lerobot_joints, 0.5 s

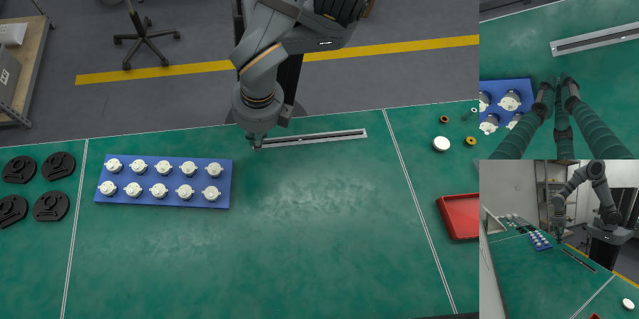R joints -44 86 23 114 -13 50 -85, 418 -114 878, 0 0 -100, -50 87 0, 9. Torso joints 693. Base. Camera 754 -163 1528, -42 0 -91, 10 99 -4
{"j1.pos": -43.7, "j2.pos": 86.1, "j3.pos": 23.4, "j4.pos": 113.6, "j5.pos": -13.1, "j6.pos": 50.3, "j7.pos": -85.4, "grip.pos": 7, "t1.pos": 693.0, "forward.pos": 0.0, "left.pos": 0.0, "turn_left.pos": 0.0}

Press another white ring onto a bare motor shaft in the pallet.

{"j1.pos": -27.8, "j2.pos": 80.6, "j3.pos": 32.1, "j4.pos": 97.7, "j5.pos": -15.7, "j6.pos": 58.7, "j7.pos": -98.2, "grip.pos": 6, "t1.pos": 695.9, "forward.pos": 0.0, "left.pos": 0.0, "turn_left.pos": 0.0}
